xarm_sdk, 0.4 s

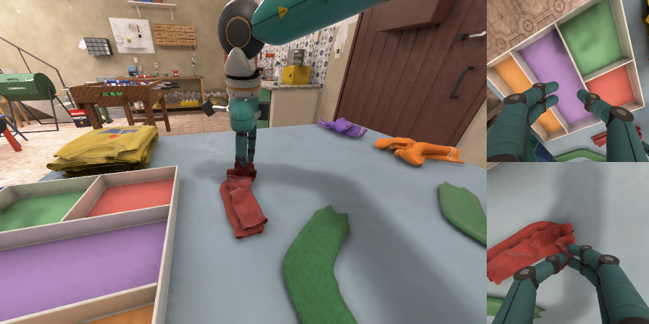R 537 -114 58, 17 -6 -98, 90 -40 18, 0, tips 0 -7 144, 12 7 146, -12 7 145. L 420 241 143, 0 0 -100, 87 -50 0, 27, tips 0 23 146, 12 -22 147, -12 -22 147. Base. Head -14 29. Camera 196 -23 243, 85 -22 -48, -25 -97 0
right.set_servo_cartesian([537.2, -113.8, 57.7, 169.6, -0.6, 66.0])
right.set_gripper_position(0)
right.move_thumb(0.0, -7.3, 143.6)
right.move_index(11.5, 7.0, 146.0)
right.move_middle(-11.5, 6.6, 145.4)
left.set_servo_cartesian([419.8, 240.7, 143.1, -180.0, 0.2, 60.1])
left.set_gripper_position(185)
left.move_thumb(0.0, 22.8, 145.5)
left.move_index(11.5, -21.8, 146.5)
left.move_middle(-11.5, -21.8, 146.6)
base.move(0.0, 0.0, 0.0)
head.move(-14.4, 28.6)

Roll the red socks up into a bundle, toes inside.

right.set_servo_cartesian([512.4, -100.2, 47.9, 166.1, -0.7, 69.2])
right.move_thumb(0.0, -3.0, 141.9)
right.move_index(11.5, 2.3, 144.1)
right.move_middle(-11.5, 3.5, 144.3)
left.set_servo_cartesian([419.7, 240.7, 142.9, -179.9, 0.2, 60.1])
left.move_thumb(0.0, 22.9, 145.5)
left.move_index(11.5, -21.9, 146.5)
left.move_middle(-11.5, -21.6, 146.5)
base.move(0.0, -0.1, 0.0)
